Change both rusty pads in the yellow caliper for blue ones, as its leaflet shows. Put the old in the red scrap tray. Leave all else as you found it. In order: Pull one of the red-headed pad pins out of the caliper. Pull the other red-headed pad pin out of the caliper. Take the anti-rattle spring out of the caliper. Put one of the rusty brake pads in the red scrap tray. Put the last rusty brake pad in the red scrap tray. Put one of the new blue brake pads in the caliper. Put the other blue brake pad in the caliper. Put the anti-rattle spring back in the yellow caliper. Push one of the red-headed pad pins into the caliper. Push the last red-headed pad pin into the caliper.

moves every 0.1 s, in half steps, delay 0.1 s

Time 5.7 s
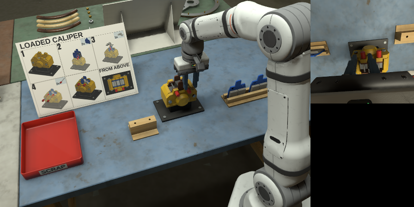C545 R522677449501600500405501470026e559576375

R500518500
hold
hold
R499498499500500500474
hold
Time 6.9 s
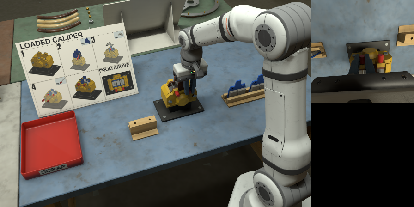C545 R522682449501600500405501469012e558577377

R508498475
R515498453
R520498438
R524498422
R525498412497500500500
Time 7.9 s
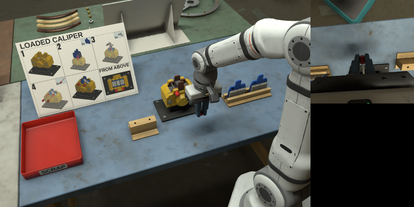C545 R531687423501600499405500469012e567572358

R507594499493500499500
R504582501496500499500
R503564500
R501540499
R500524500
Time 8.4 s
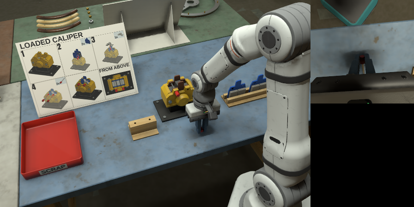C545 R532707422502600494405500469012e559576374

hold
R500504500
hold
hold
R500500500500500500515
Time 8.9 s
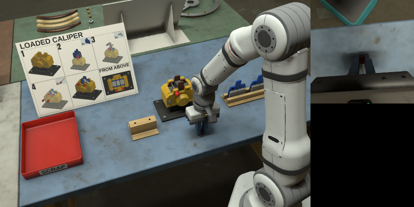C545 R532709422502600495405500469012e558577376

R500500500500500500514
hold
hold
R500496500
R500488500
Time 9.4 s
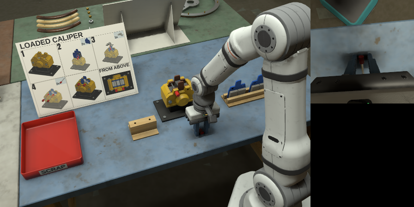C545 R532709422502600495405500469026e558577376

R499474501
R493450501
R483428503501500501500
R466416503504500501500
R452414506506500500500
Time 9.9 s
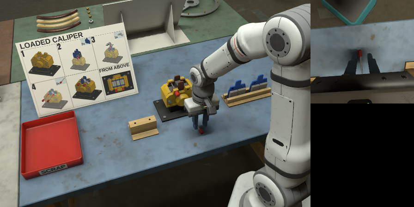C545 R530698422501600495405500469026e561574369

R444422520506500500500
R442436538504500501500
R448460564503500503500
R455482579
R466494577
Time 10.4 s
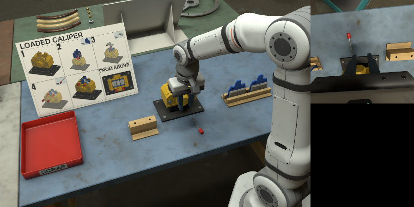C545 R516682432501600500405500469026e561573365

R476498564
R486500542
R492502528
R496502516
hold
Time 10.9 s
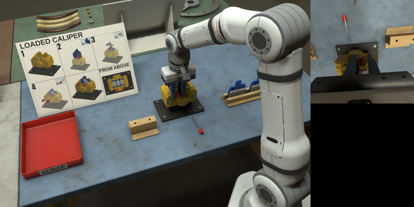C545 R511682445500600500405500469026e555577376

hold
R501500499500500500474
hold
hold
hold
hold
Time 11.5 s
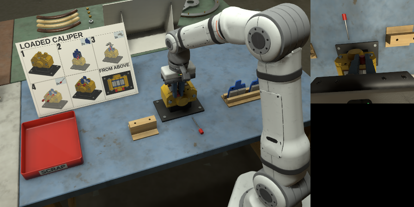C545 R511682445500600500405500469013e554577377

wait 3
R503500489
R507500476
R514500455
R521500439
R525498424
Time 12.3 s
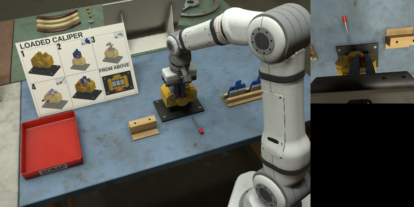C545 R512682442500600501405500469012e556576374

R529498414
R529500414
R524510428
R514536446496500499500
R506564463493500499500
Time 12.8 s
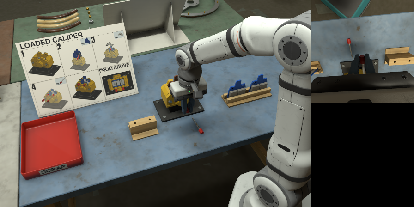C545 R519683423500600500405500469012e564572360

R497590483492500497500
R494600494493500499500
R496586499496500499500
R500564500
R500540497
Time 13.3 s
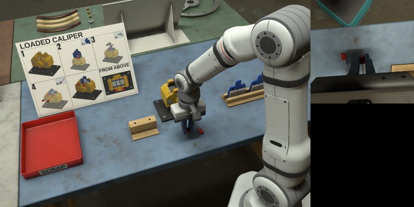C545 R519703418502600494405500469012e555576371

R500524497
R500510500
hold
R500502500
hold
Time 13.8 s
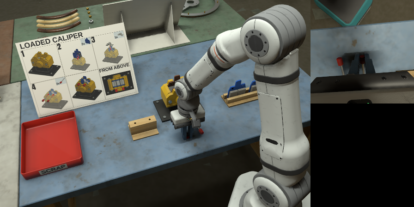C545 R519709418502600494405500469012e552577375

R500502500500500500515
R500502500500500500514
hold
hold
R500496500
R500486500
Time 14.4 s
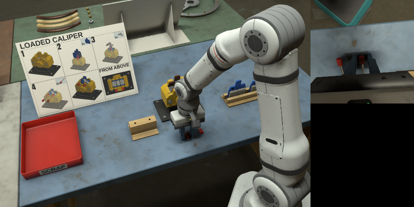C545 R519710418502600494405500469026e552577375

R500470503
R501444507
R501420516501500501508
R506408528504500501500
R510404538504500501500
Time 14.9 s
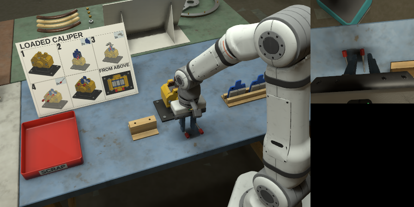C545 R519697420501600495405500469027e557575369

R510402547504500501500
R506404554504500501500
R496418569506500500500
R485438589
R475466602
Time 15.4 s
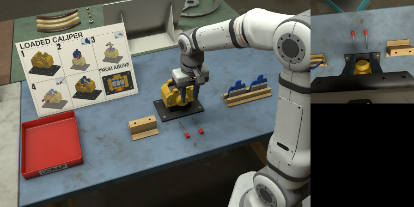C545 R520673434500600500405500469034e563573363

R469488605
R472508591
R478520571
R486536542
R493548521
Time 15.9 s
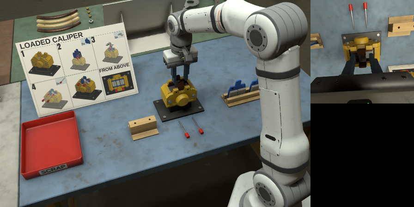C545 R513673456501600499405500469034e555578380

R499546507
R501536501
R501518499
R500506500
hold
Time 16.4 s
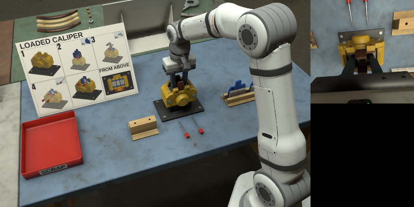C545 R513682458500600500405500469034e552581385

R500500500500500500486
hold
hold
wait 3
R500488500
R501472501
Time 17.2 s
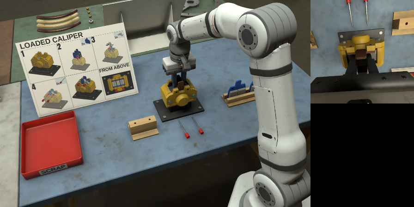C545 R513682458500600500405500469022e552581385

R501446501
R501428501
R503424497
R510432493
R531456480
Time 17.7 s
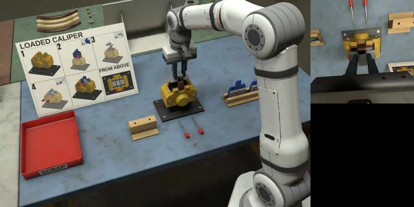C545 R513668458500600500405500469022e555579381

R554482466
R573508452
R583522445
R586534442
R580544445
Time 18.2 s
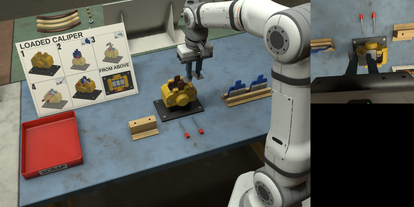C545 R527665449500600500405500469022e563574369

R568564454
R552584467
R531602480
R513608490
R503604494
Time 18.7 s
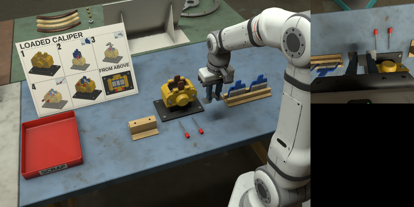C545 R543683439500600500405500469022e567573365

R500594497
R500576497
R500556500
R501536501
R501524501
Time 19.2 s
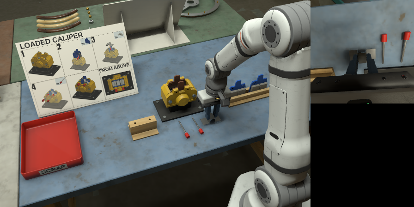C545 R543705438500600500405500469021e562577380

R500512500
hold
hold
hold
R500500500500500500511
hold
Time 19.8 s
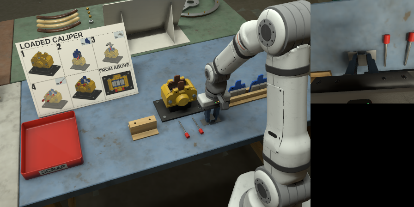C545 R543708438500600500405500469023e562578382

hold
hold
hold
hold
R500494500
R501482501
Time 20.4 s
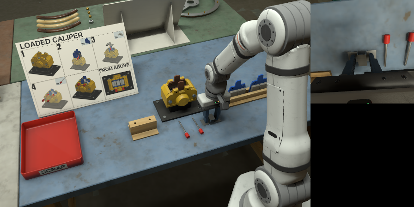C545 R543708438500600500405500469034e562578382

R500460503500494500500
R499438504500486500500
R494420506500468500486
R492410506500448500500
R487406504500432500500
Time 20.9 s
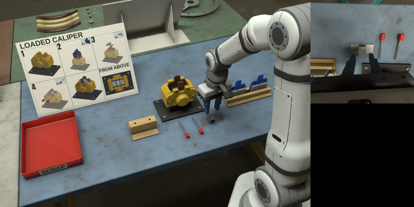C545 R543694439500600500411500455029e564575374

R484406504500426500500
R480410509500426500500
R476416516500426500500
R463430523499426499500
R446450529499424499500
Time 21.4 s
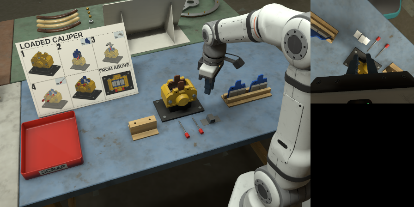C545 R538671441500600501457501410020e567572363

R432470537497426500500
R421488546499426501500
R421504546500434500500
R431516538501446501500
R452530526501464501500
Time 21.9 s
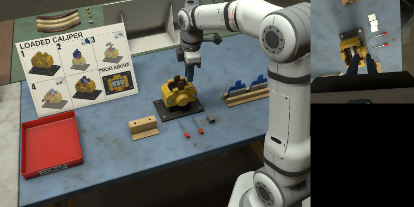C545 R520666451501600500518500402020e560575373

R475544514501480501500
R489550506
R499542501
R501526499500500500480
hold
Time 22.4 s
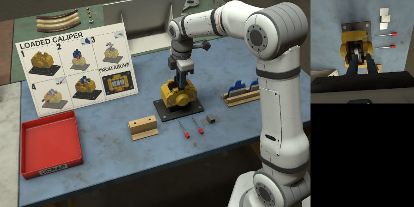C545 R515677454500600500531500405020e555578380

hold
hold
hold
hold
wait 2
R500490500
